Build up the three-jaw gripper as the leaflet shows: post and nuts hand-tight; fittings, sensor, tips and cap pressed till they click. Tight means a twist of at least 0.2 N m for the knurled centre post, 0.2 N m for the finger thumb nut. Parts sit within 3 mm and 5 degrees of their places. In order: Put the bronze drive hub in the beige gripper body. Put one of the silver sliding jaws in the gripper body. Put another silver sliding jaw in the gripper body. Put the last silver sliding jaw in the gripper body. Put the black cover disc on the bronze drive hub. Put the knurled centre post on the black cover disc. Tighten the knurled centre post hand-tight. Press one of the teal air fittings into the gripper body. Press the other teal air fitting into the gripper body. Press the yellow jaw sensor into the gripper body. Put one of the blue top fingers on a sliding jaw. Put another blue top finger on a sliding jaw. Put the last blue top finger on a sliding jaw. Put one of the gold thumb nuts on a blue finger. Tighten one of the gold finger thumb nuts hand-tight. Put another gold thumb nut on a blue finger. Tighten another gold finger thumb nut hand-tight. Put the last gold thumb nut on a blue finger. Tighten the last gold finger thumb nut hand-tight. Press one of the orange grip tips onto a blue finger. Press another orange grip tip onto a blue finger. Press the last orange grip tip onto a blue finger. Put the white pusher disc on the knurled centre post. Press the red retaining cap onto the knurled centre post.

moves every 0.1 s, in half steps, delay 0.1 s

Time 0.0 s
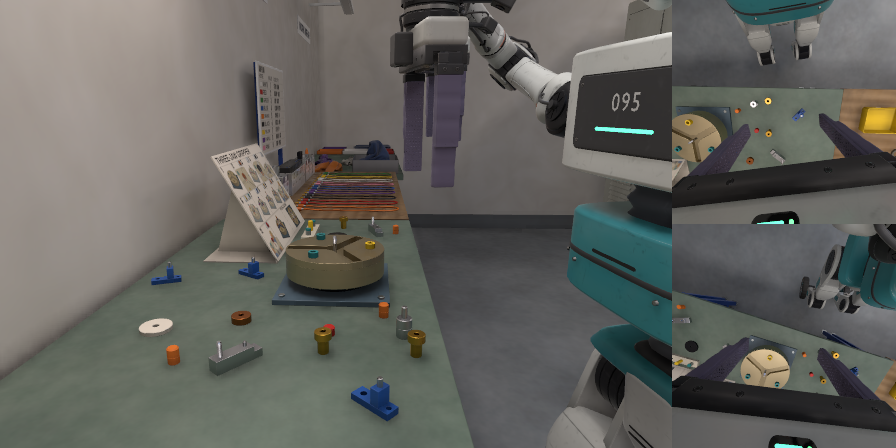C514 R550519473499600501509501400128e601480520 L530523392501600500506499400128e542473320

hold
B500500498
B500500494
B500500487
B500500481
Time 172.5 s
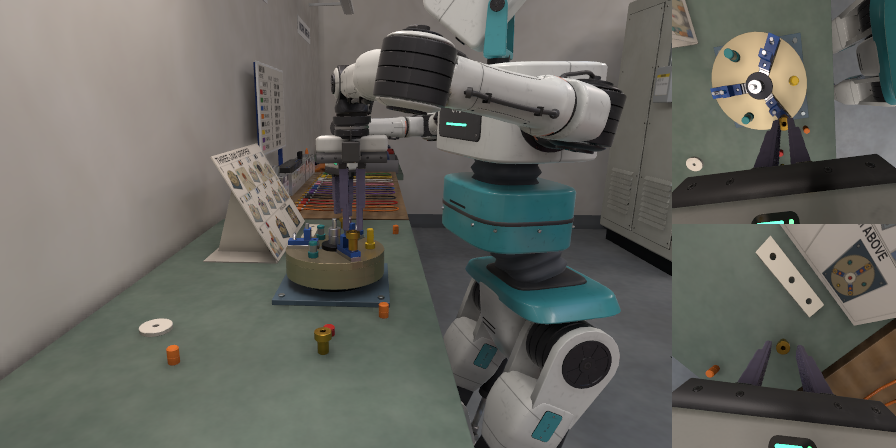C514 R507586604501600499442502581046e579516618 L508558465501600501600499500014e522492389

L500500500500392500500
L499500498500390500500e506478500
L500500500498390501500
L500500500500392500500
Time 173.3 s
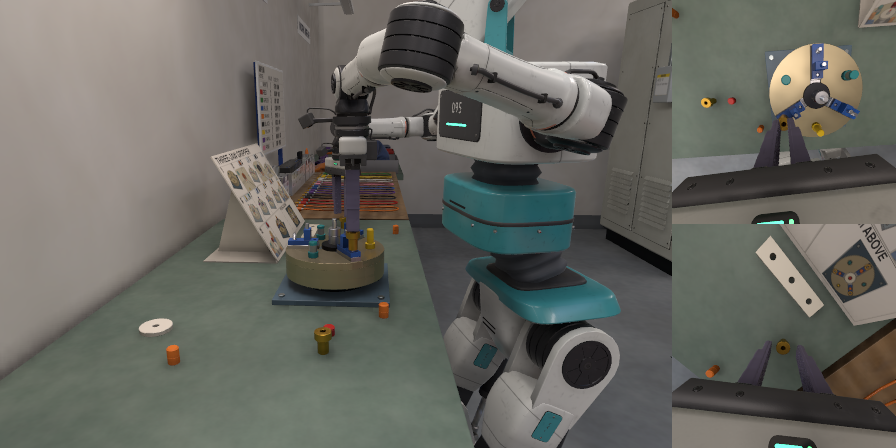C514 R507586604501600499442502581046e579517618 L505559462499600501493499600014e524485389

L499498498499392498500e507474505
L500500500498390501500
L500500500498390501500
L500500500500392500500
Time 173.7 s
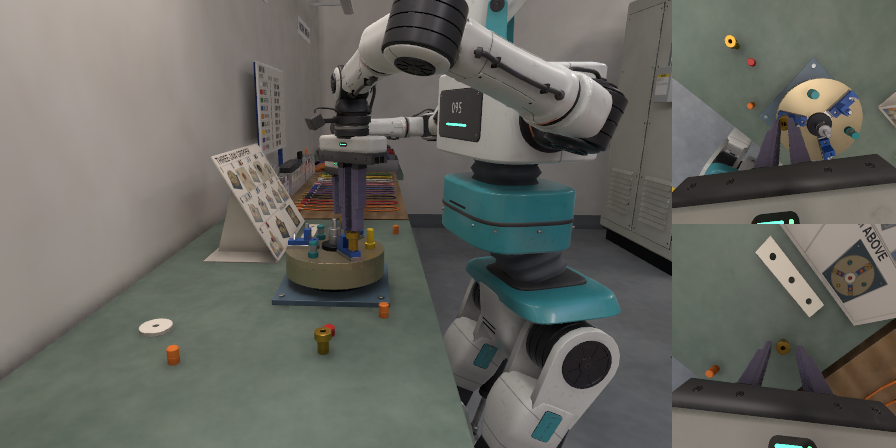C514 R507586604501600499442502581046e579517618 L506559461499600499422500563014e525480390

L500502500500398500500
L500510500500436500500
L500518500500486500500
L500514500500544500500
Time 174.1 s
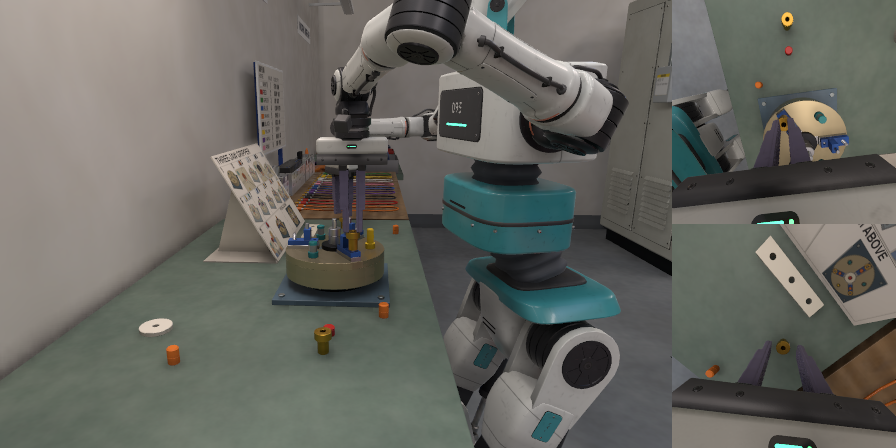C514 R507586604501600499442502581046e579517618 L507559460499600499400500509014e526477391

L500514500499588498500
L500514500499606498500
L500514500502612499500
L500514500502612499500e495522494
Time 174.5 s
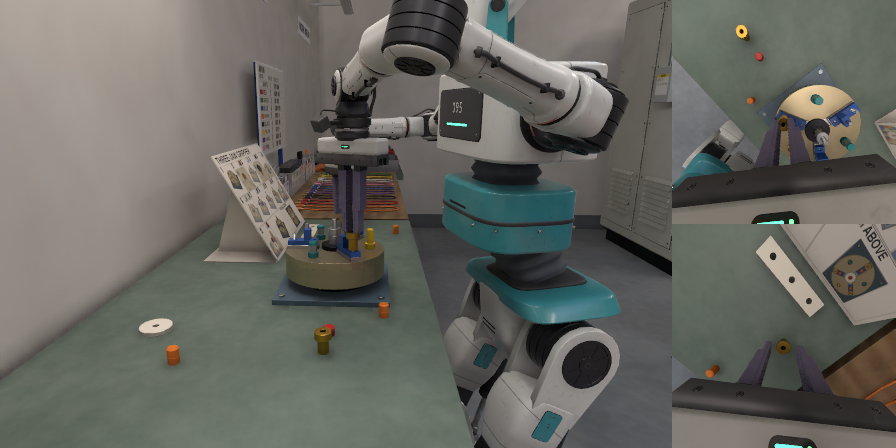C514 R507586604501600499442502581046e579517618 L506559461499600499424500565014e525480391

L500514500500612500500
L500514500500612500500
L499514498500612497500
L499514498500612497500
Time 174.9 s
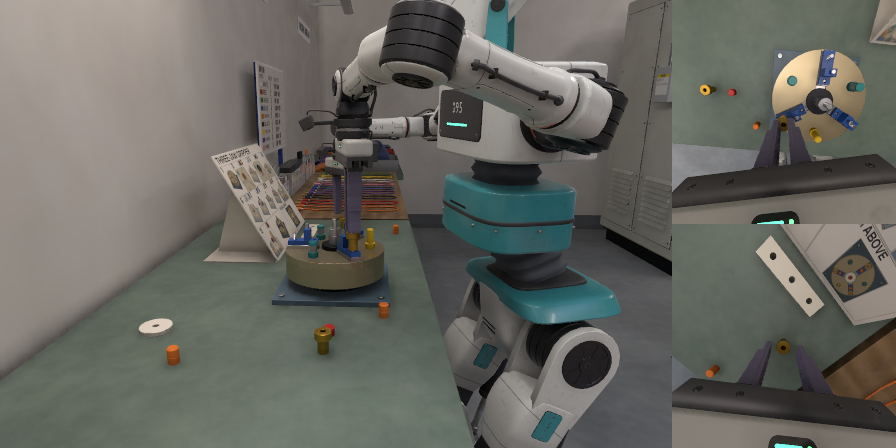C514 R507586604501600499442502581046e579517618 L505560463499600500497499600014e524484390

L499514498500612500500
L499514498500612500500
L499514498502612499500e497516497
L499514498502612499500
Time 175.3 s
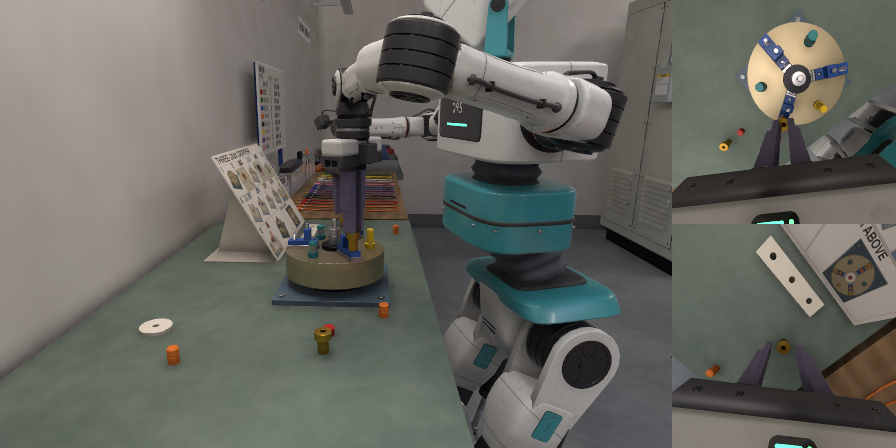C514 R507586604501600499442502581046e579517618 L506560464500600501571499570014e523488390

L499514498500612500500
L497514500500610500500
L497514500500610500500
L497514500502612499500
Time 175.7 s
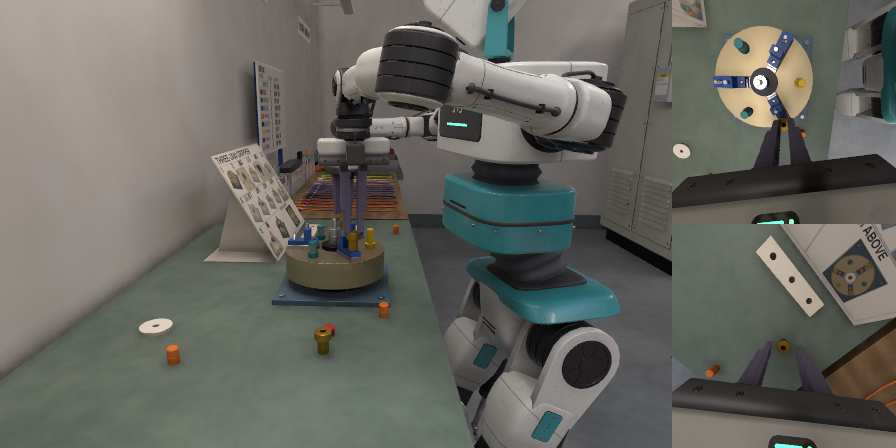C514 R507586603501600499442502581046e579517618 L508560465501600501599499485014e522492389

L497514500502612499500
L498514501500612500500
L498514501500612500500e497512503
L498514501500612500500
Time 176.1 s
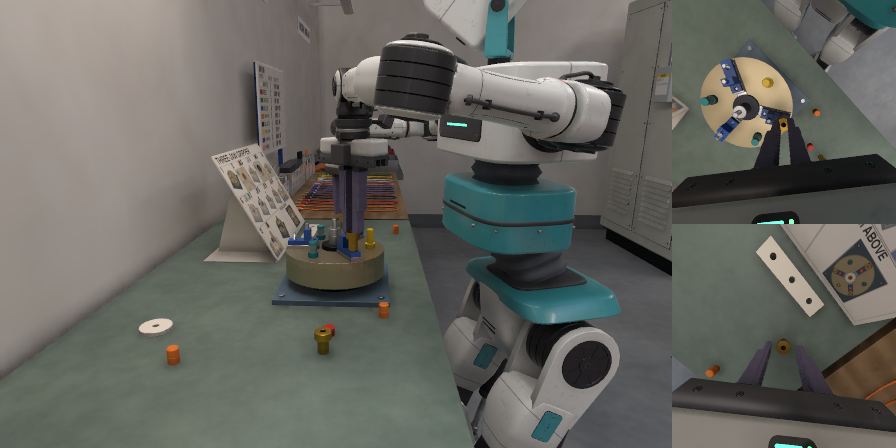C514 R507586604501600499442502581046e579517618 L510560464501600500564499424014e522494389

L498514501500612500500
L498514501500612497500
L498514501500612497500
L500514503500612500500
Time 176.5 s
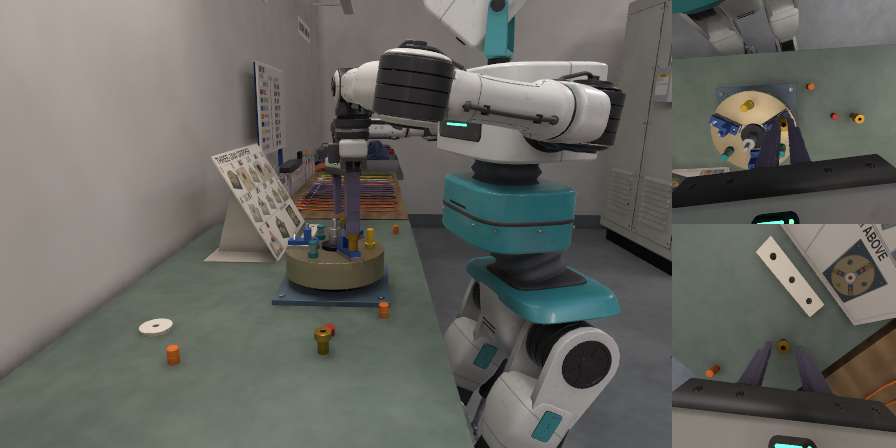C514 R507586604501600499442502581046e579516618 L510560462502600499477500403014e522497389

L500514503500612500500
L501514502502612499500e498514501
L500512500502604499500e500508500
L501504502500566500500
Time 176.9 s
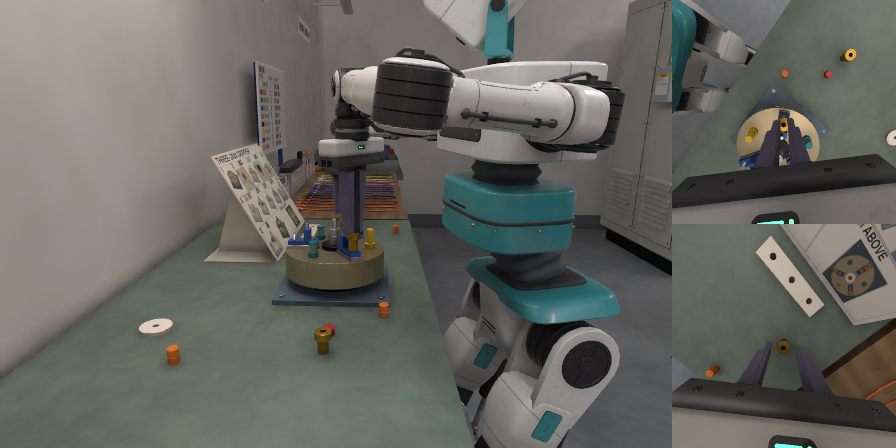C514 R507586604501600499442502581046e579516618 L509560461500600499419500441014e521499389

L500494500
L500492500500506500500
hold
hold
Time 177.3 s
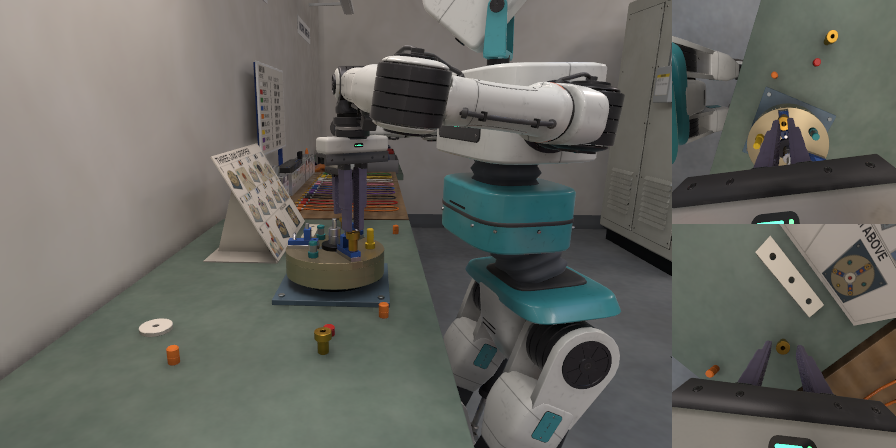C514 R507586604501600499442502581046e579517618 L509559460500600498409499458014e521498389

hold
L500502500500452500500
L500502500500404500500
L500500500500388500500
L498500501500388500500
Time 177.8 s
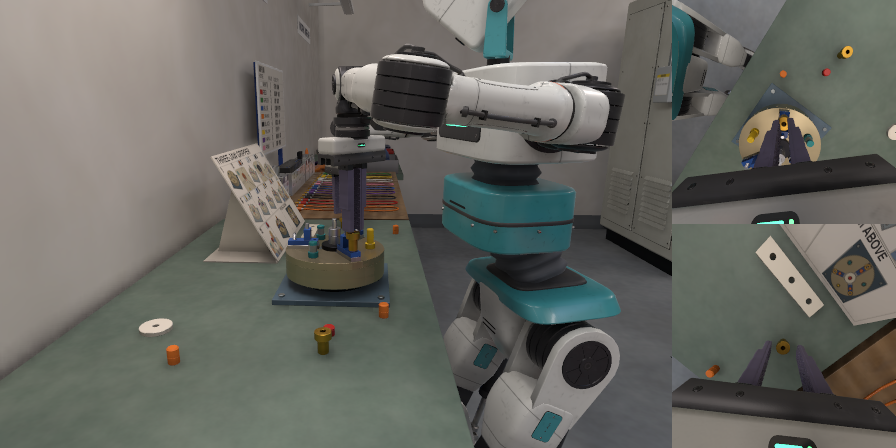C514 R507586604501600499442502581046e579517618 L509559461501600498429499430014e521498389

L498500501500386500500e501486502
L500500500500386500500
L502500499500386500500
L500500500500388500500
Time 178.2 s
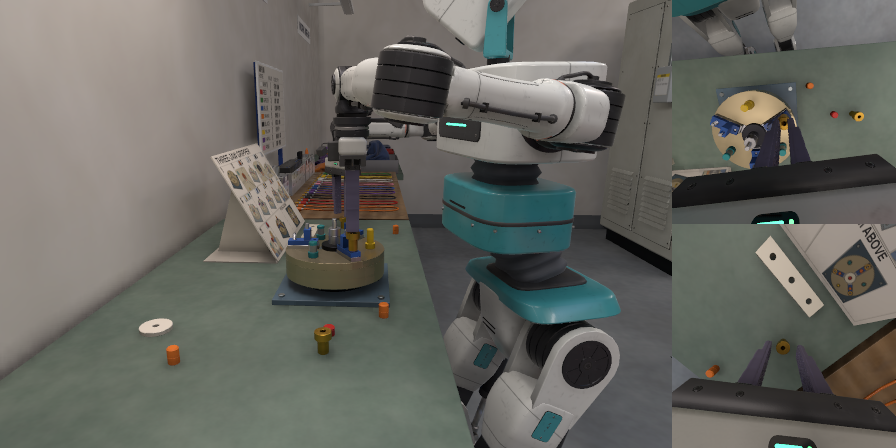C514 R507586604501600499442502581046e579517618 L510559463501600499507499400014e522495389

L500500500500388500500e503484500
L500500500500386500500
L500500500500386500500
L500500500500386500500
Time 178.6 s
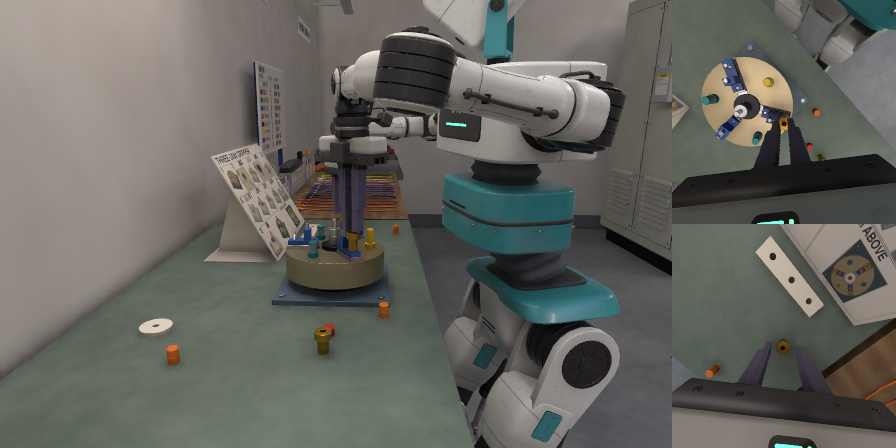C514 R507586604501600499442502581046e579516618 L509559464501600500580499439014e522492389

L500500500500386500500e504480502
L500500500500388500500
L500500500500388500500
L500500500500386500500
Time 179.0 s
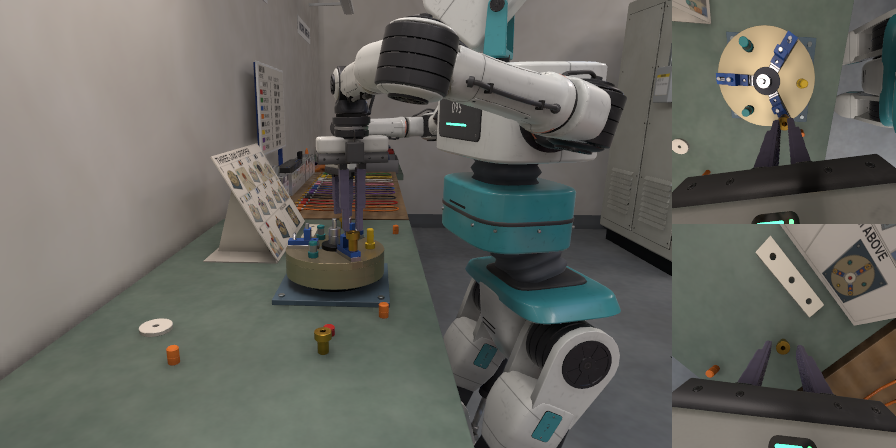C514 R507586604501600499442502581046e579516618 L507559465501600501598499520014e523488389

L500500500498386501500
L500500500498386501500e505476503
L500500500500386500500
L500500500500386500500
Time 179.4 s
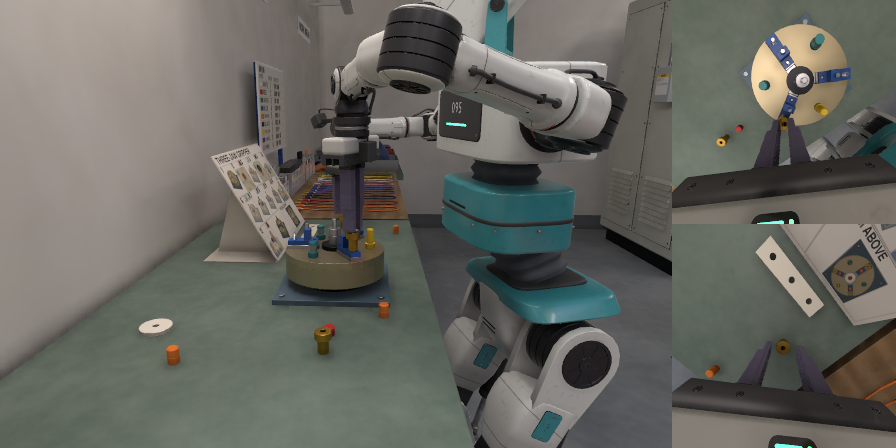C514 R507586604501600499442502581046e579516618 L505559463500600501539500592014e524483390

L500500500500388500500
L500500500500388500500
L500500500498386501500e508472506
L500502500498394501500
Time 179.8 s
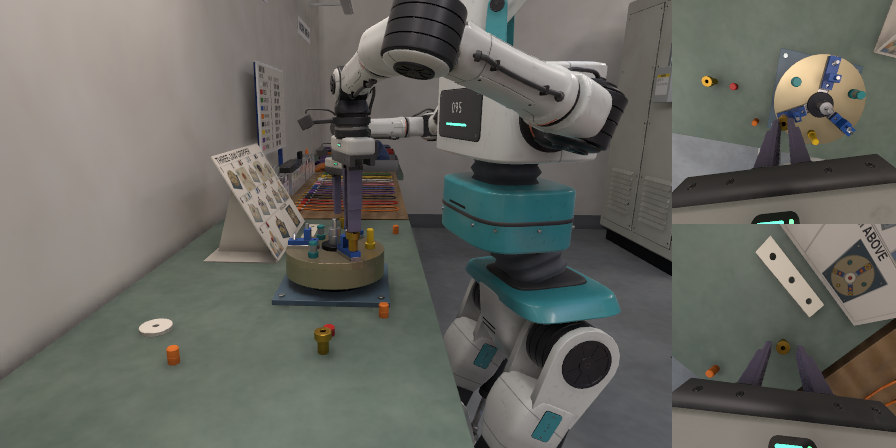C514 R507586604502600499442502581046e579516618 L505559462499600500466499594014e525481390

L501510502500434500500
L500518500500484500500
L500514500500544500500
L499514498499592498500
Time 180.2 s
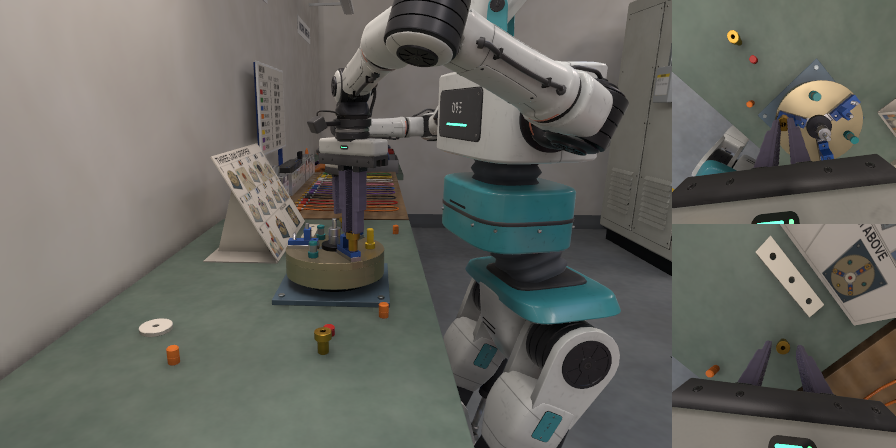C514 R507586604501600499442502581046e579516618 L506560461499600499425499567014e526478391

L499514498500612497500
L499514498502616499500
L499514498500616500500e495520497
L499514498500616500500
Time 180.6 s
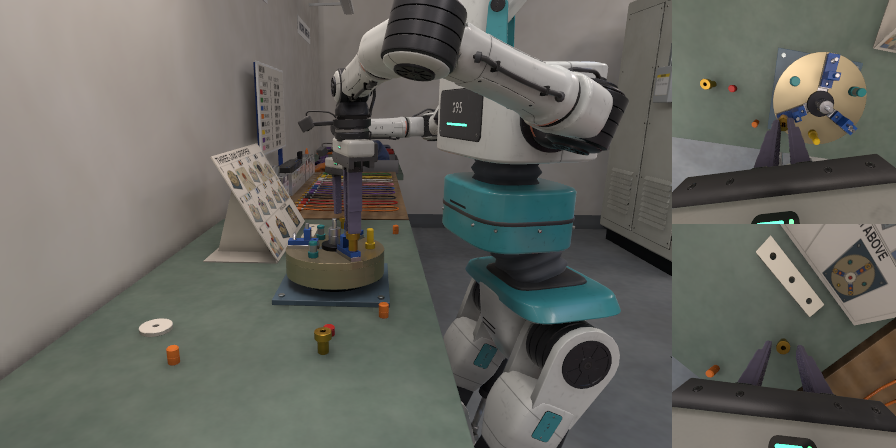C514 R507586604501600499442502581046e579517618 L505560463499600501501499600014e524483390

L499514498500616500500
L499514498500616500500
L499514498500616500500
L499514498500616500500
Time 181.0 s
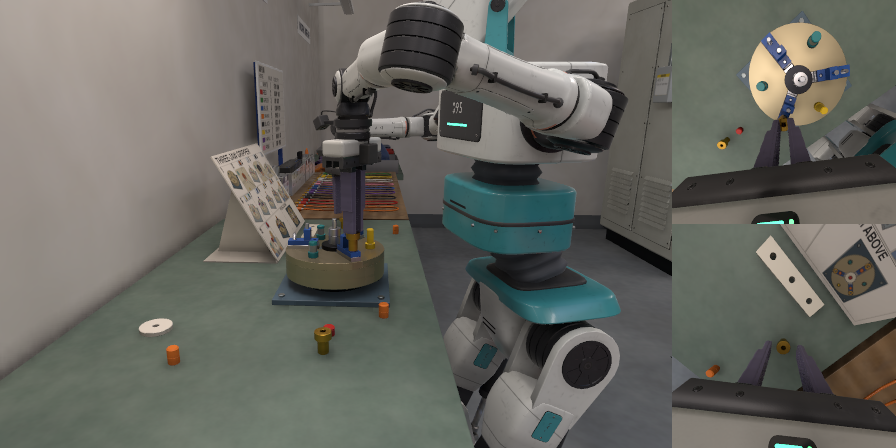C514 R507586604501600499442502581046e579517618 L506560464499600501569499572014e524486390

L499514498500616500500
L497514500499616498500e496516498
L497514500499616498500
L497514500502616499500
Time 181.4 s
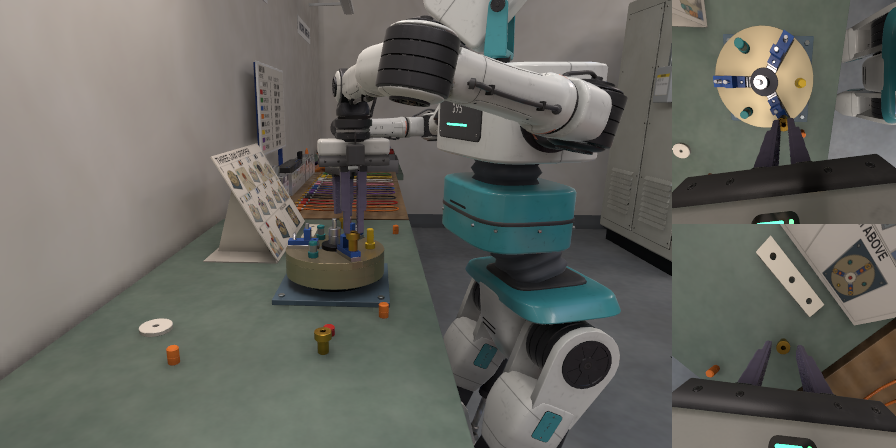C514 R507586604501600499442502581046e579517618 L508560465501600501600499495014e523489389

L498514501502616499500
L498514501500618500500
L498514501500618500500
L498514501502616499500e499512498
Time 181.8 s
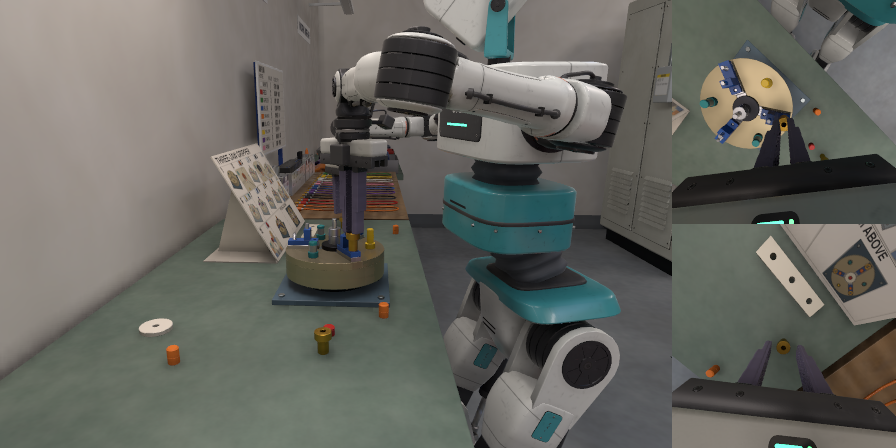C514 R507586603501600499442502581046e579517618 L509560464501600500562499421013e522493389

L498514501500616497500e497514500
L500514500500616500500e497518500
L500514500500616500500
L500514500500616500500
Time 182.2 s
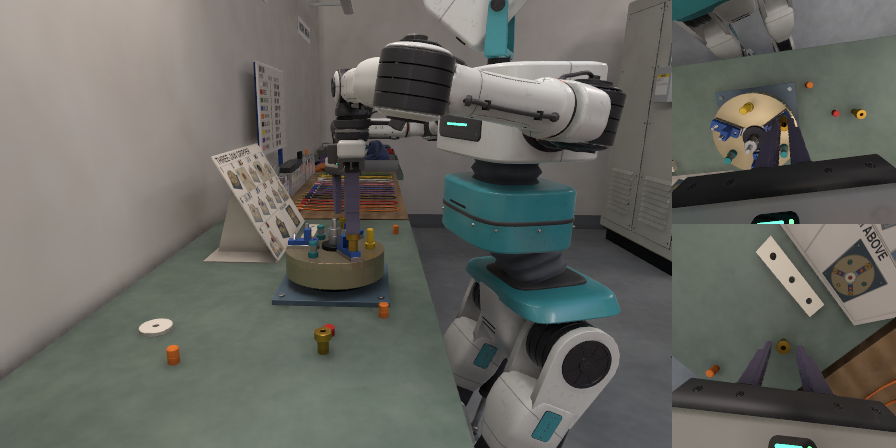C514 R507586604501600499442502582046e579516618 L510560462501600499481500402014e522495389

L500514500500616500500
L500512500499608498500
L500504500499570498500
L499496498
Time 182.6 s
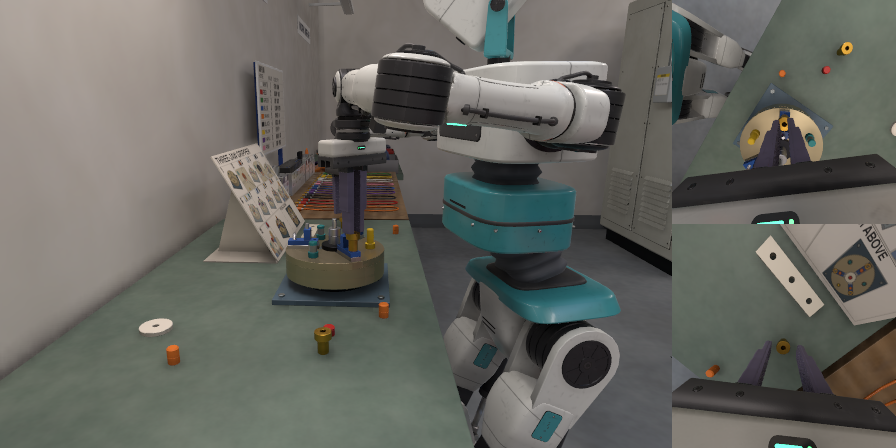C514 R507586604501600499442502582046e579516618 L509560461500600498412499453014e521498389

L502494499
L500494500
L500498500
L500500500500502500500
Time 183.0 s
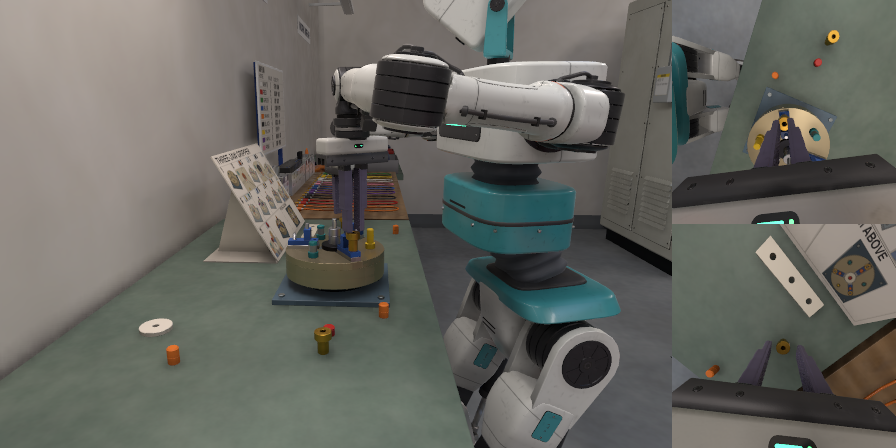C514 R507586604501600499442502581046e579516618 L509559461501600498409500458014e521498389

L500500500
hold
L500500500500492500520
L500500500500456500500
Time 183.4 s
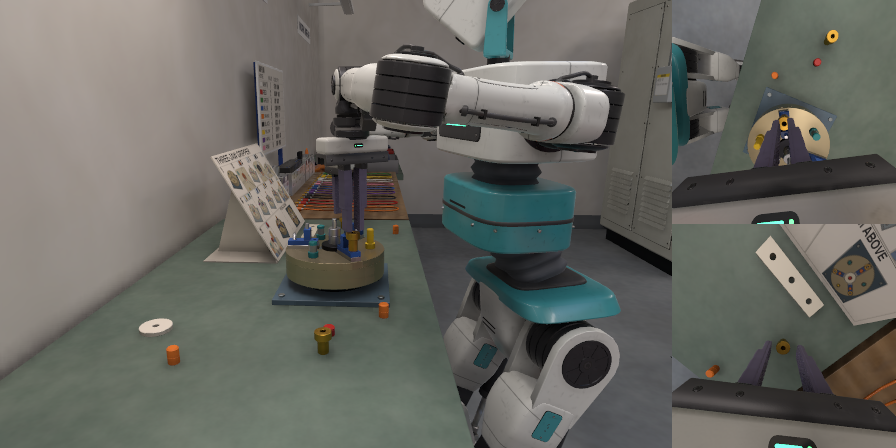C514 R507586604501600499442502581046e579516618 L509559461501600498409500458014e521498389

L499500498500418500500e503486497
L499500498500400500500
L500500500500396500500
L501502502500396500500
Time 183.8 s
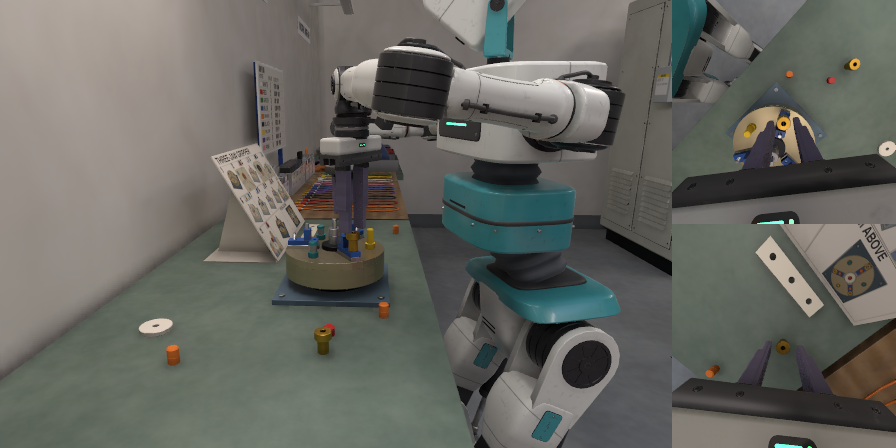C514 R507586604501600499442502581046e579516618 L509559461501600499441500419034e522495389

L500500500500396500500
L500500500500396500500e503486500
L499500498500396500500
L500500500500398500500
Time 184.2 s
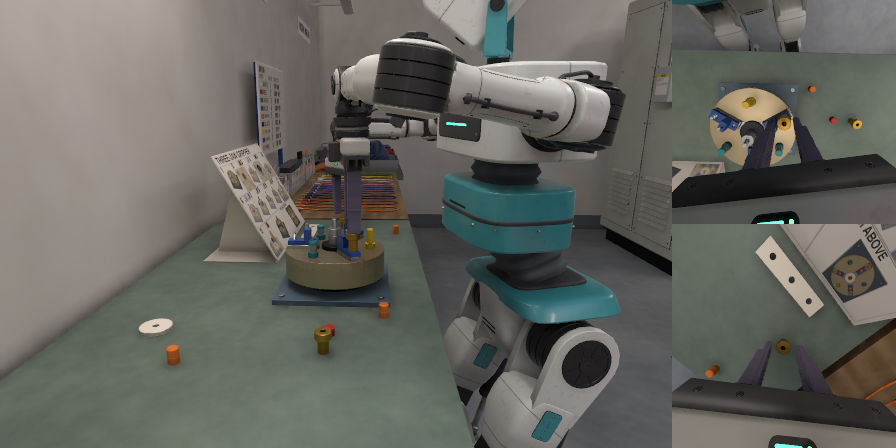C514 R507586604502600499442502581046e579516618 L510559463502600500526499403034e522493389

L500500500500398500500
L500500500500396500500e503484503
L500500500500396500500
L500500500500396500500
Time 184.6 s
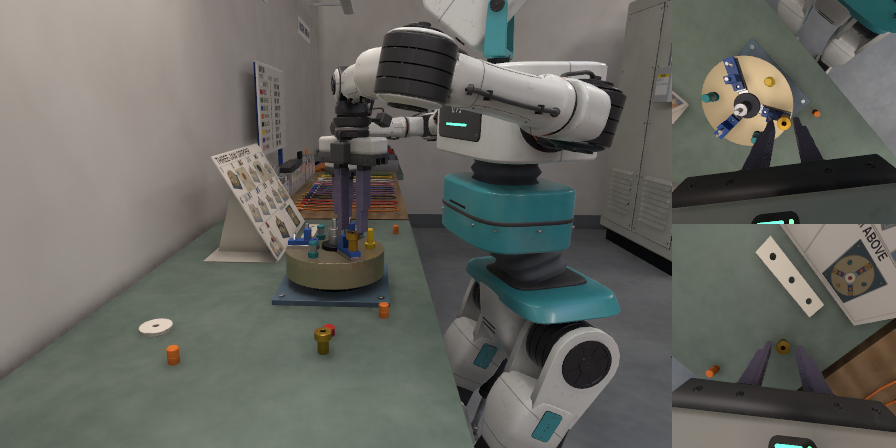C514 R507586604501600499442502581046e579516618 L509559464502600501581499441034e523490389

L500500500500396500500e504482502
L500500500500396500500
L500500500500396500500
L500500500500398500500
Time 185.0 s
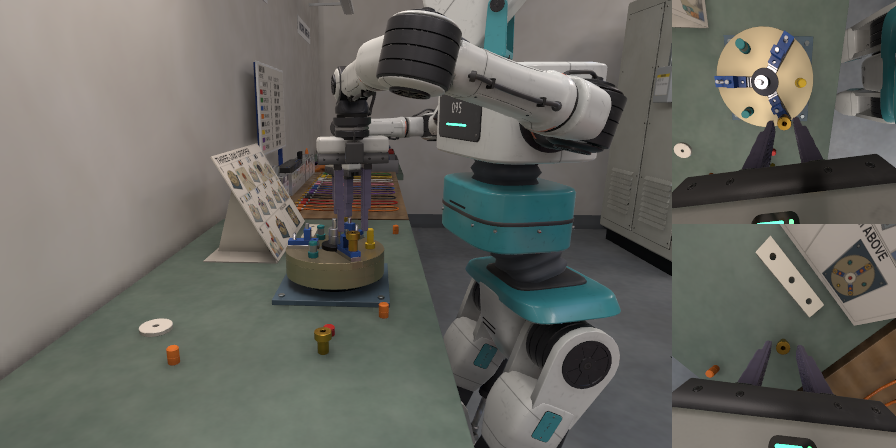C514 R507586604502600499442502581046e579517618 L507559465501600501599499516034e524487389

L500500500500398500500e505478503
L500500500500396500500
L500500500500402500500
L500506500500440500500
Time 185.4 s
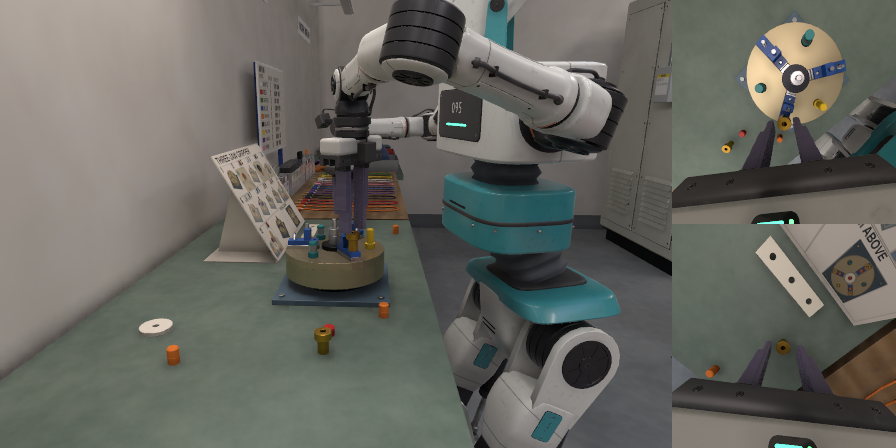C514 R507586604501600499442502581046e579517618 L506559464500600501552499586034e525482390

L500510500500480500500
L500512500
L500512500
L500510500
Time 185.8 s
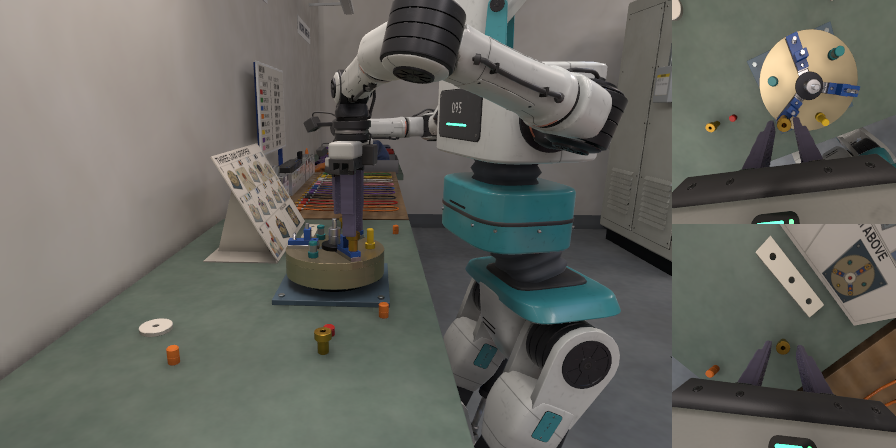C514 R507586604501600499442502581046e579517618 L505561463499600501536499593034e525483390

L500506500
hold
L500502500
hold
hold
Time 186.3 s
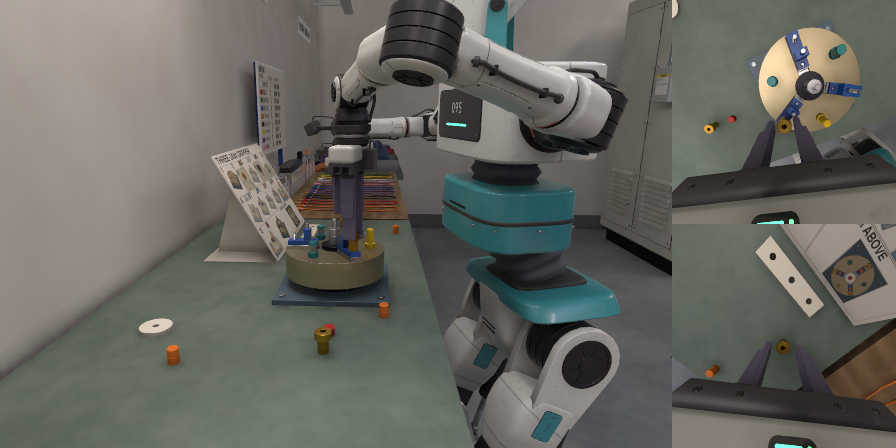C514 R507586604501600499442502581046e579517618 L505562463499600501536499593034e524483390

L500500500500500500466
hold
hold
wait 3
L500500500500504500500
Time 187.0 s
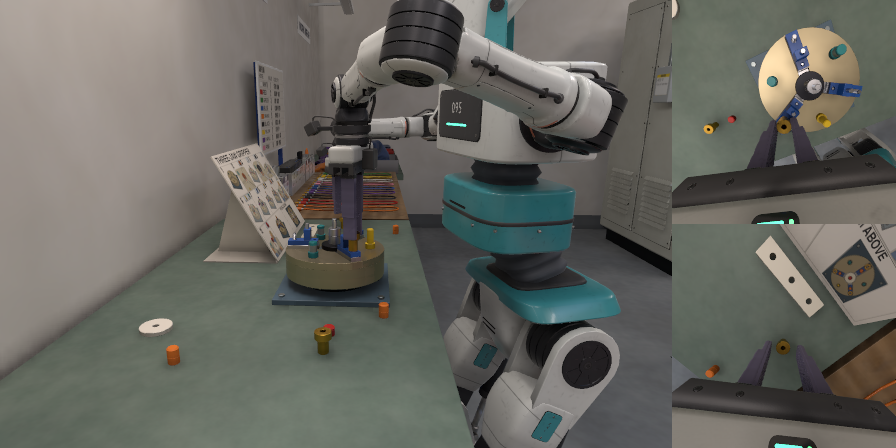C514 R507586604501600499442502581046e579517618 L505562463499600501536499593025e524483390

L500500500500528500500
L500500500500556500500
L500500500500568500500
L500500500500488500500
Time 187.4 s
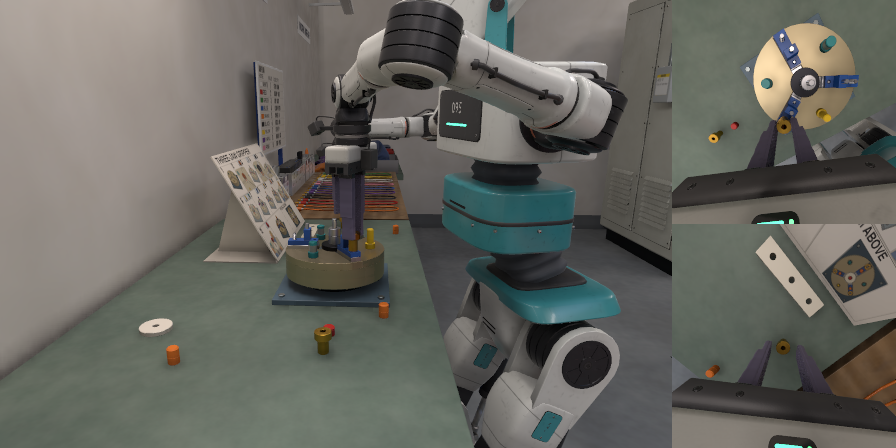C514 R507586604501600499442502581046e579517618 L506562464500600501559499581025e524485390

hold
hold
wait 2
L499500498500498500521
hold
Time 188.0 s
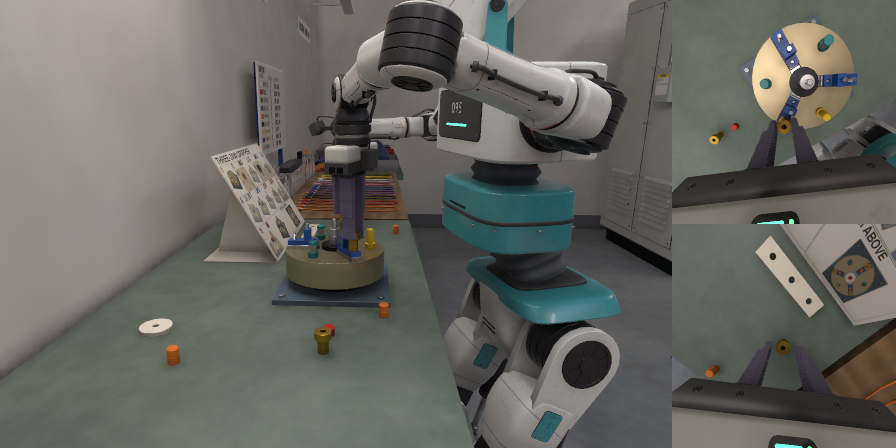C514 R507586604501600499442502581046e579517618 L506562464500600501550499586025e524485390

hold
hold
L500498500
L501488502
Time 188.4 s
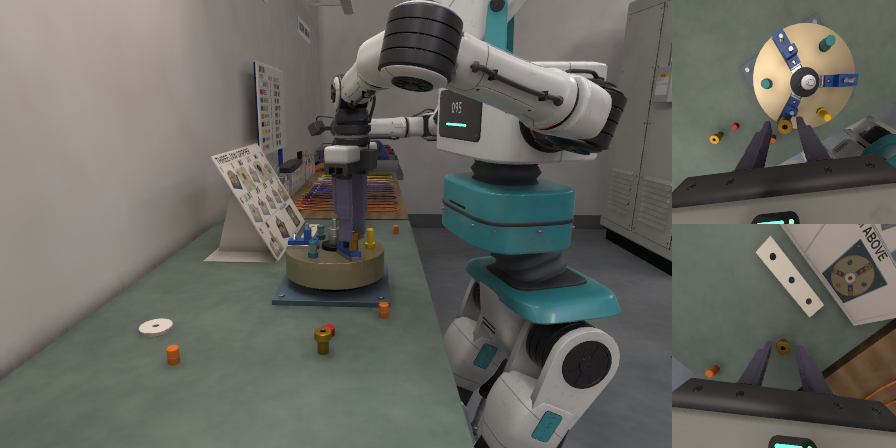C514 R507586604501600499442502581046e579517618 L505562464500600501550499587046e524485390

L500478500500498500500
L498474491500492500500
L493478480500484500500
L487488453500474500500
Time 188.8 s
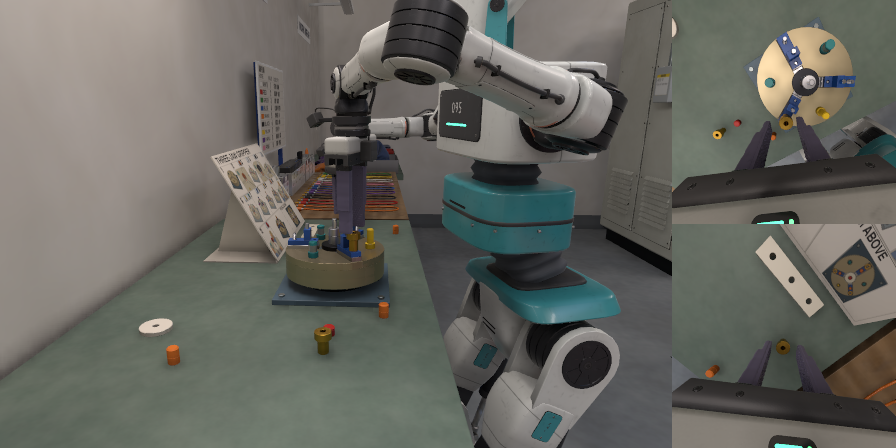C514 R507586604501600499442502581046e579517618 L505558462499600501546499589046e525483389

L479496426500464500500
L474506404500458500500e544502434
L472514393500454500500
L473522387499452498500
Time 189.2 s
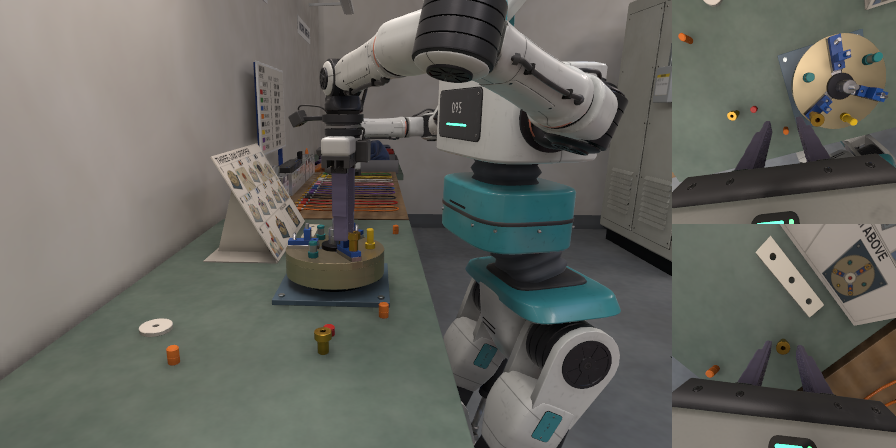C514 R507586604501600499442502581046e579517618 L500558444499600502520499598046e532483378

L473530387497454500500
L473544394497456500500
L475558406498458501500
L482566429498466501500
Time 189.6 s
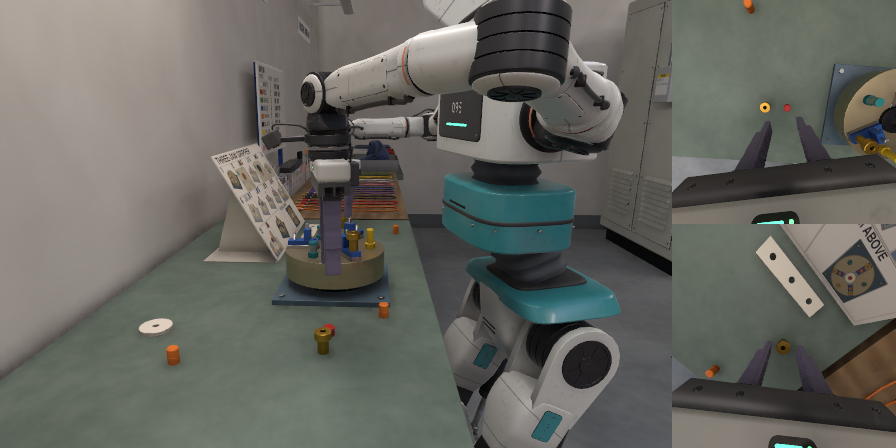C514 R507586604501600499442502581046e579517618 L493568418499600501481499598046e545490362

L487568453498474501500
L492558475498484501500
L497542490498490501500e497512500
L499528498e494500505
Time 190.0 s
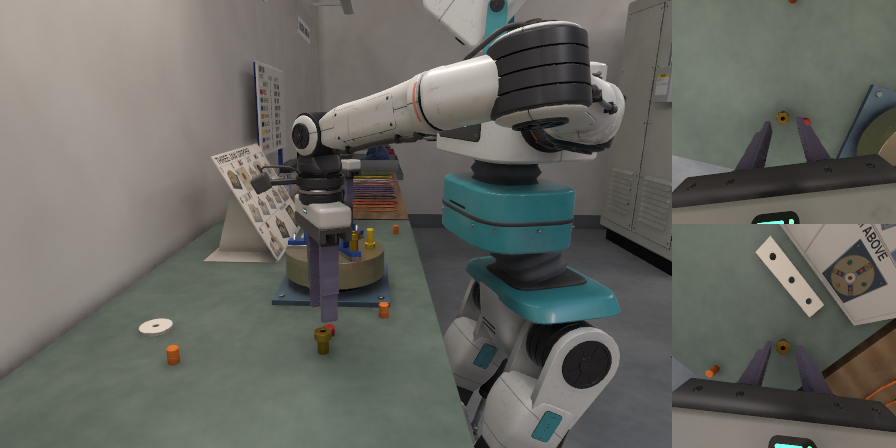C514 R507586604501600499442502582046e579516618 L492580410499600500467499594046e546496360

L500518500e495500504
L500510500e497504503
L500506500e498504501
Le498502501
